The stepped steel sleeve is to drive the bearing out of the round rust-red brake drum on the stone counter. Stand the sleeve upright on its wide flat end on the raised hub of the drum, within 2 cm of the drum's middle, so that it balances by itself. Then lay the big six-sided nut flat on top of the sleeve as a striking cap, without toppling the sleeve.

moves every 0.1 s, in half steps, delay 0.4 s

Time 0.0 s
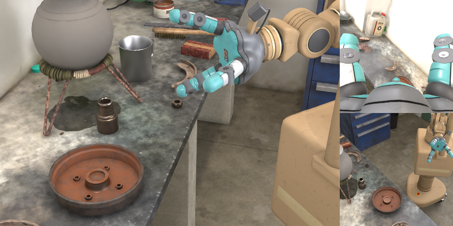C533 R508599438408507462462505593133t500420620i569540620m431540620e623524485

hold
R497504508501500498500t500504500i497498500m503498500
R495510516505500496500t500507500i494497500m506497500
R491518528509498494500t500510500i491495500m509495500
R486524542513494492500t500511499i491495499m509495499
R479532556520492490500t500511499i491495499m509495499
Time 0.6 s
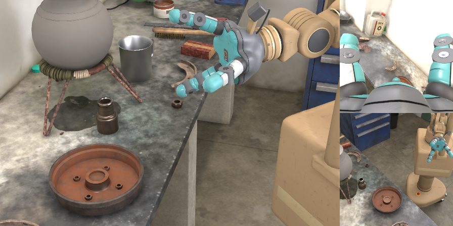C533 R507599438408508463463504593133t500420620i569540620m431540620e622524484

R473540570524494488500t500511499i491495499m509495499
R472546579526494485500t500511500i491495500m509495500
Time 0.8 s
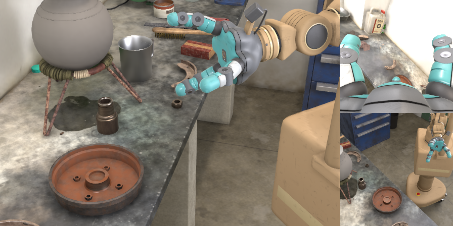C533 R507601441408511463463502593126t500426620i564537620m436537620e622524484

R471550583527494483500t500511500i490494500m510494500
R472552586529494481500i493496500m507496500
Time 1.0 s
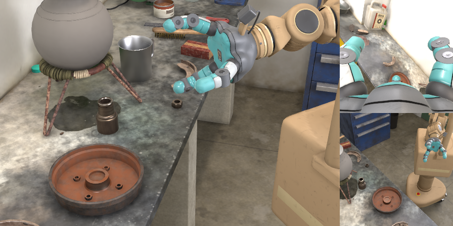C533 R504605447410517461460497592113t500433620i558534620m442534620e621524482

R470552585529494481500t500507500i492495500m508495500
R468552583529496481500t500501500i499500500m501500500
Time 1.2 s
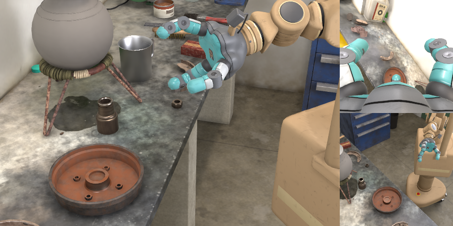C533 R501610455412525460457491590102t500439619i553531619m447531619e616524481

R468552583529496481500t500503500i498499500m502499500
R468552583529494481500t500504500i495497500m505497500
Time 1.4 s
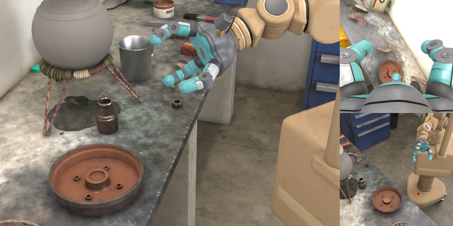C533 R498616464415535461454484587090t500445619i548528620m452528620e611524481

R470552585529494481500t500512498i485492497m515492497
R468552583529496481500t500501500i499499500m501499500
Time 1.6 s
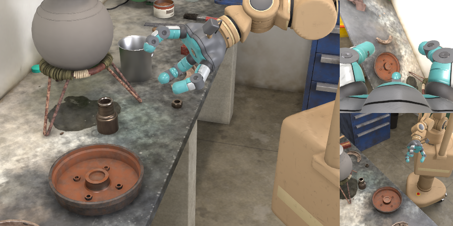C533 R495621474418544463451478584084t500448619i546526620m454526620e604524483

R468552583529496481500
R467554582530494483500
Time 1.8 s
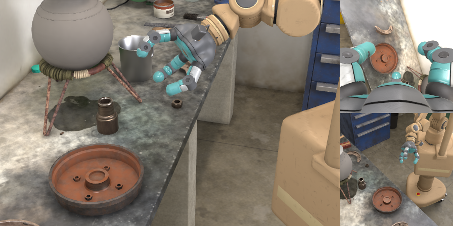C533 R491627483422552466447473580083t500449619i545526620m455526620e598525485

R467554582530494483500i503502500m497502500
R467554582530494480500
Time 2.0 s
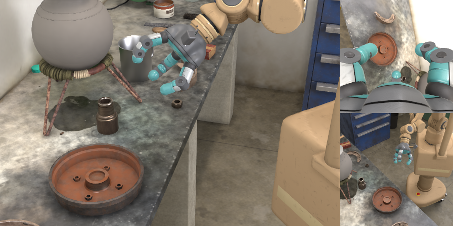C533 R488633492426560470443468576068t500455619i538522619m462522619e591527488

R468552581529496481500
R466554580530496483500
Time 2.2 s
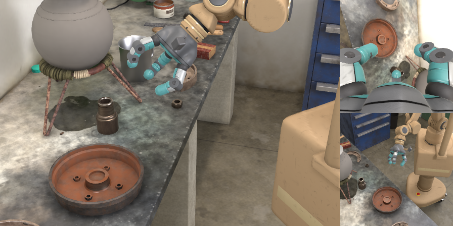C533 R485639501431568475439464570077t500451619i542524620m458524620e585529492

R464554580530494483500
R462554579530494483500
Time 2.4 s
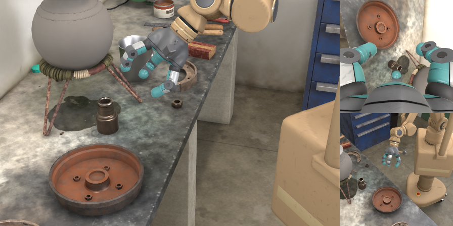C533 R481645510436575480434461565079t500450619i543525619m457525619e579532495

R461556576530494483500
R459556572529494484500
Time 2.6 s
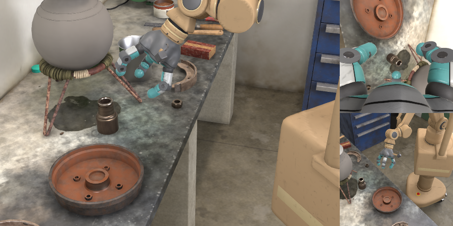C533 R478651519441580487431459559079t500450619i543525619m457525619e573535499

R460554568527496483500
R463548557525496486500
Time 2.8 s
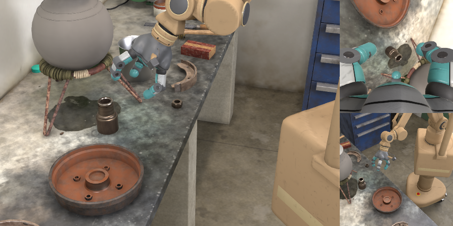C533 R474657528447585495426457552079t500450619i543525619m457525619e566540502

R465540541521496488500
R473530527516498492500
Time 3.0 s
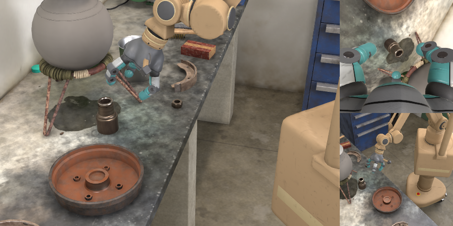C533 R469663535452588502422457546079t500450619i543525619m457525619e560545505

R478520516512500494500
R487510508507500498500
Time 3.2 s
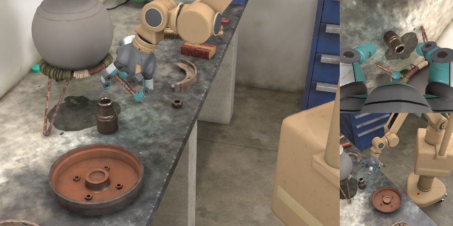C533 R465669542457590509419457540079t500450619i543525619m457525619e555551508

hold
hold
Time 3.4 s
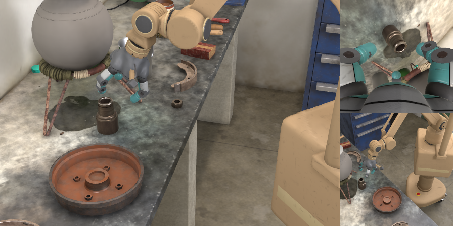C533 R462673545460591514417458537079t500450619i543525619m457525619e551555509

hold
hold
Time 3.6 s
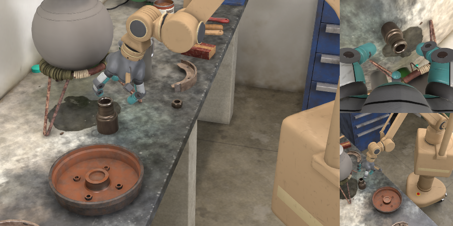C533 R461674547461591516417458536079t500450619i543525619m457525619e550556509

R496510502
R490524507t500501500i499499500m501499500
R482538511t500505500i496498500m504498500
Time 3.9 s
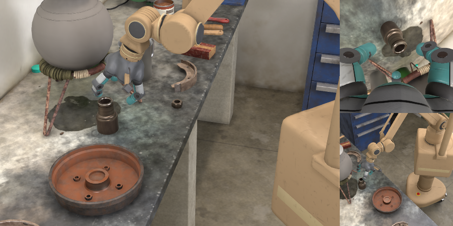C533 R461674547461591516417458536079t500450619i543525619m457525619e550556509

R479548512
R480548510t500505500i496498500m504498500
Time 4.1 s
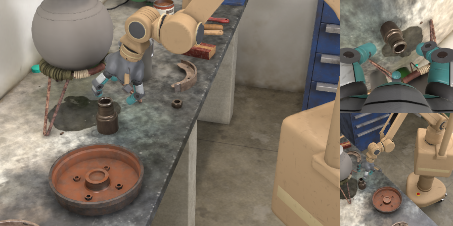C533 R460675547461591516417458536079t500450619i543525619m457525619e549557509

R482540507t500501500i499500500m501500500
R488528506t500506499i492496499m508496499
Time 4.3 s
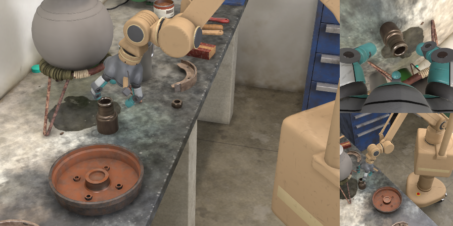C533 R458679548461591516417458536078t500451619i543525619m457525619e547561510

R492520504t500501500i499499500m501499500
Rt500502500i497498500m503498500
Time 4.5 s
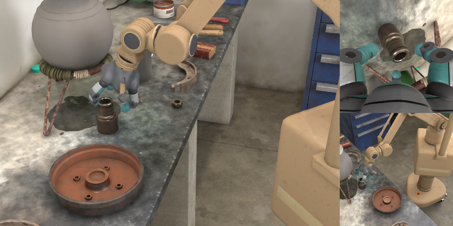C533 R456685549461591516417458536072t500454619i540523619m460523619e543566512

R500502500t500499501i501500501m499500501
Rt500501500i499500500m501500500
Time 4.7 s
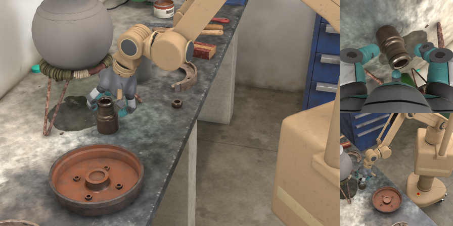C533 R454688550461591516417458536070t500455619i539523619m461523619e542569512

Rt500504500i496498500m504498500
Rt500505500
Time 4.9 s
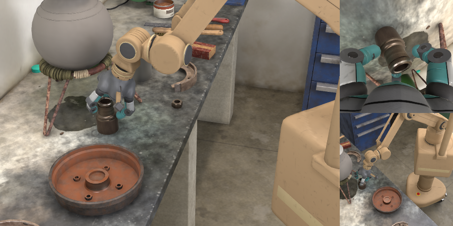C533 R454690550461591516417458536065t500457619i537521619m463521619e541570513

Rt500505500i496498500m504498500
Rt500505500i496498500m504498500
Rt500505500i496498500m504498500
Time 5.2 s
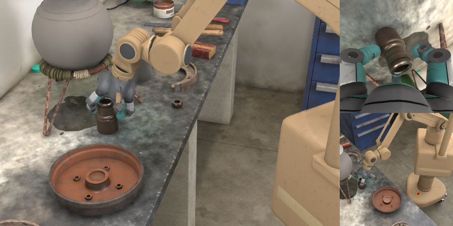C533 R454690550461591516417458536065t500457620i537521620m463521620e541570513

Rt500505500i496498500m504498500
Rt500505500i496498500m504498500
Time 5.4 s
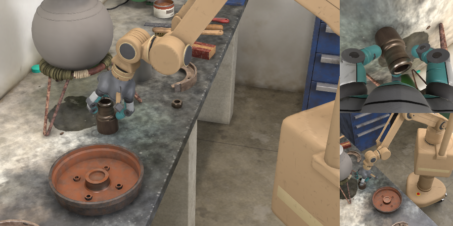C533 R454690550461591516417458536059t500460619i535520619m465520619e541570513

Rt500505500i496498500m504498500
Rt500505500i496498500m504498500
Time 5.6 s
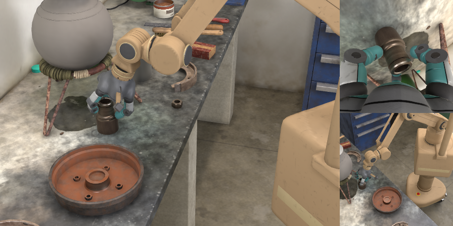C533 R454690550461591516417458536055t500463619i533519619m467519619e541570513

Rt500499500i499500500m504498500
Rt500499500m504498500
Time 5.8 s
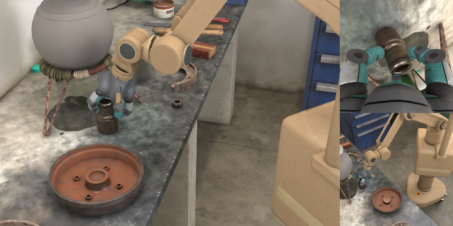C533 R454690550461591516417458536049t500466620i531518619m469518619e541570513

Rm504497500
Rt500506498i493496497m505497498
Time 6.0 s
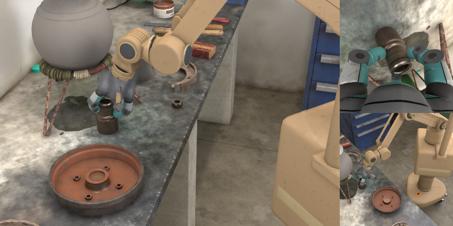C533 R454690550461591516417458536046t500468620i530517620m471517620e541570513

Rt500514493i484491491m513492491
R500498500t500521488i476486483m521488483
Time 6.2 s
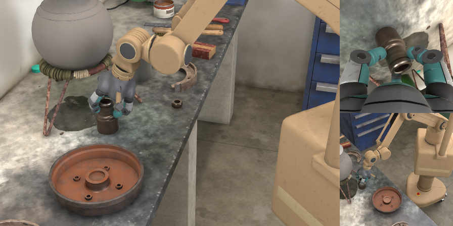C533 R454690550461591516417458536044t500467620i530517620m473515620e541570513

R498492499501500498500t500521488i475485481m522487481
R497484500500500497500t500517490
R501472498498500496500t500516491m522487482
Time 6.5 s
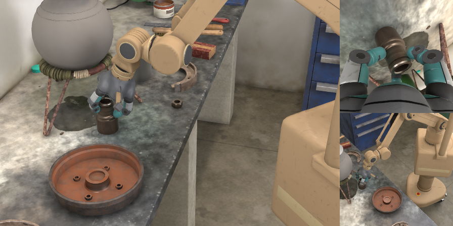C533 R454690550461591516417458536042t500469619i529517620m474515620e541570513

R504460495498500493500
R505450486496500492500i477487482
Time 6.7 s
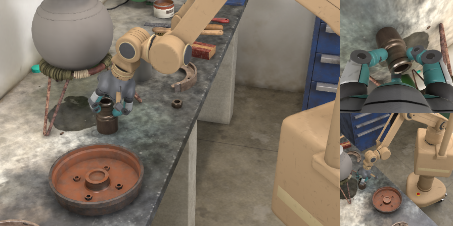C533 R454689550462591516416459536038t500472618i527516619m475514619e541570512

R505442479494500488500
R506446475494500488500
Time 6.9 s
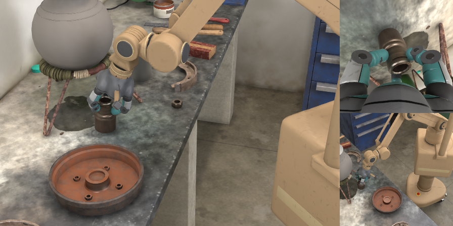C533 R454687550464592516415461536037t500473618i527515619m475515619e542569512

R505458476497500490500
R503472482498500493500
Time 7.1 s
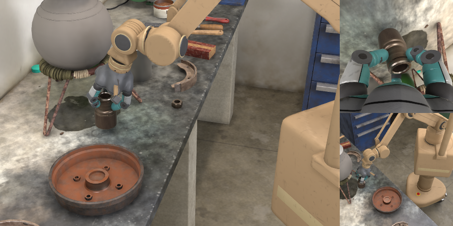C533 R454682549467593514414464537037t500473618i527515619m475515619e543566511

R504480488498500496500
R502486494
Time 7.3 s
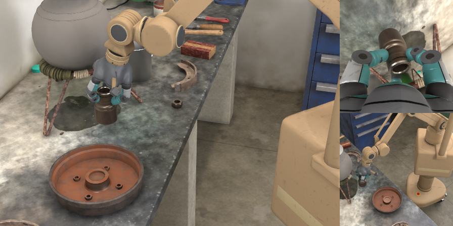C533 R454677546472595512412470537037t500473618i527515619m475514619e545562509

Rt500515491i477487482m523487481
hold
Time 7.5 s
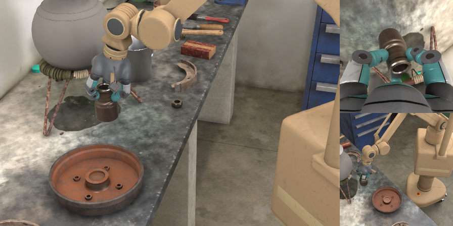C533 R455674544475596511412473538037t500473618i527515619m475514619e546561508

hold
R504494488500498500500
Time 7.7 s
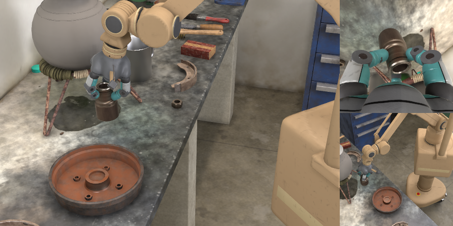C533 R455673543476596511411473538037t500473618i527515619m475514619e546560507

R502492474500496500500
R502490457500492500500
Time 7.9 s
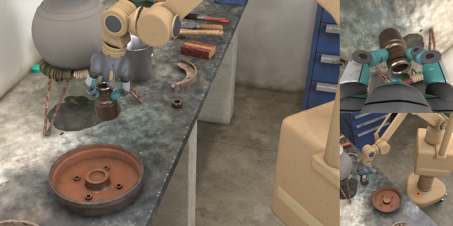C533 R455673543476596511411473538037t500473618i527515619m475514619e546560507

R503490442500490500500
R501488424500486500500
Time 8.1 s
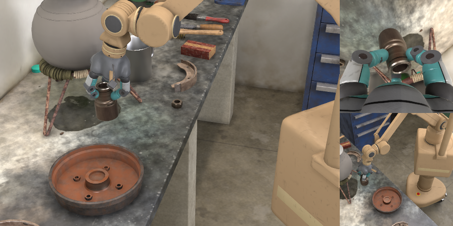C533 R455673543476596510411473537037t500473618i527515619m475514619e546560507

R501486411499484502500
R500486398499482502500t500514492i476488482m523488481
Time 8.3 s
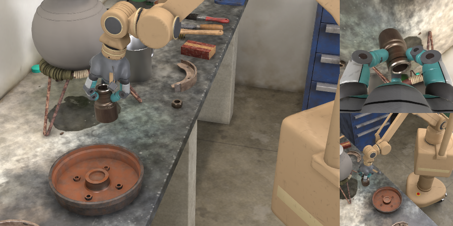C533 R455673538475596510410474535037t500473618i527515619m475514619e546559505

R501486394500480500500i476488482m523488481
R501488394500480500500i476488482m524488480
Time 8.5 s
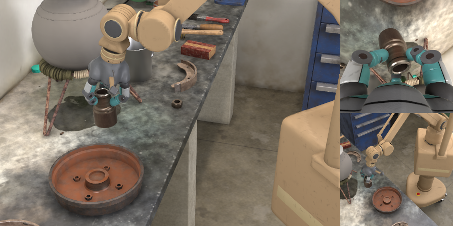C533 R455672530475596509408474530037t500473618i527515619m475514619e546557502

R501490397499480502500i476488482m524488480
R502502407499482502500i476488482m524488480
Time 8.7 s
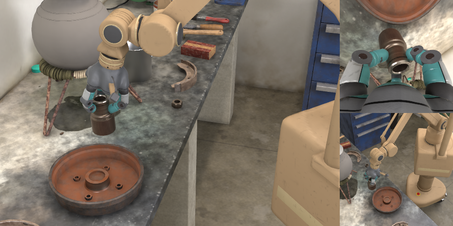C533 R455671519474596507407473524037t500473618i527515619m475514619e547555497

R503514422498486499500i476488482m524488480
R501526448498492499500i476488482m524488480
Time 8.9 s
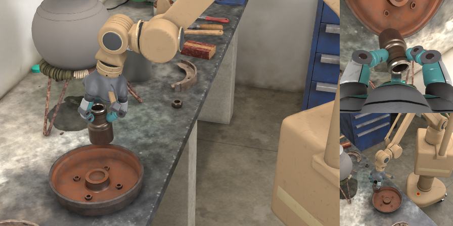C533 R455671507474596505405473517037t500473618i527515619m475514619e547554492

R500532473i476488482m524488480
R503526490i476488482m524488480
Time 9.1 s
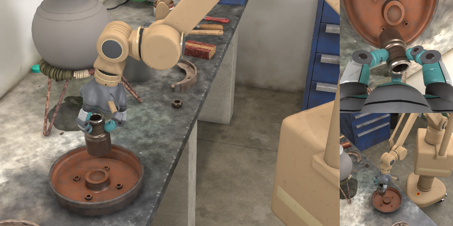C533 R455671497473596503404473510037t500473618i527515619m475514619e547553488

R502516497i476488482m524488480
R503512500i476489482m524488480
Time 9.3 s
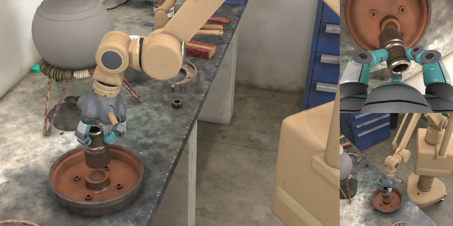C533 R455675491473596502404473507037t500473618i527515619m475514619e545555485

R502508501i476489482m524488480
R502502501i476489482m524488480
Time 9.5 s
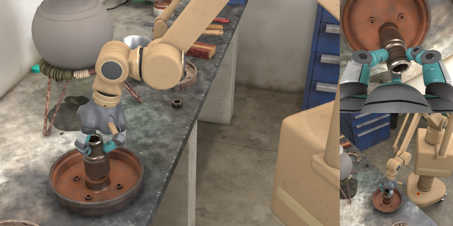C533 R454679489473596502404473507037t500473618i527515619m475514619e543558485

Ri476489482m524489480
Ri476489482m524489480
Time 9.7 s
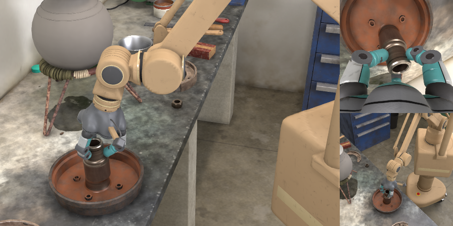C533 R455681489473596501404473507037t500473618i527515619m475514619e542559485

Ri476489482m524489480
R500500500t500511495i481491488m519491487
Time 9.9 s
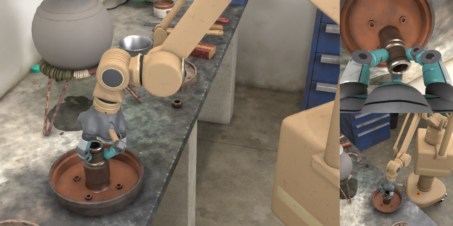C533 R455681489473596501404473507037t500473618i526515619m475514619e542559485

Rt500504498i493497496m507497496
Rt500499500i499500500m501500500
Ri501500500m500500499
Rt500499500m500500499
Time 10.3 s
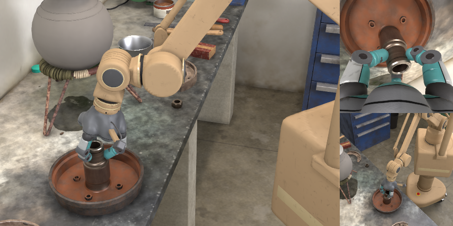C533 R455681489473596501404473507037t500473618i526515619m475514619e542560485

Rm500500499
Rt500497500i502501500m498501500
Rt500492500i506503500m493504501
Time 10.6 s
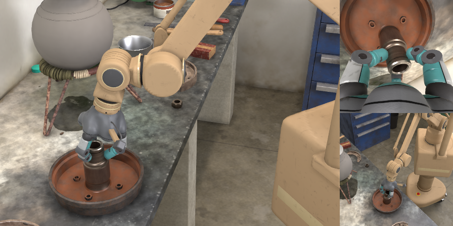C533 R455681489473596501404473507041t500471618i528516619m473515619e542560485

Rt500488501i509505500m490506501
Rt500491501i507504500m493504501
Ri503502500
hold
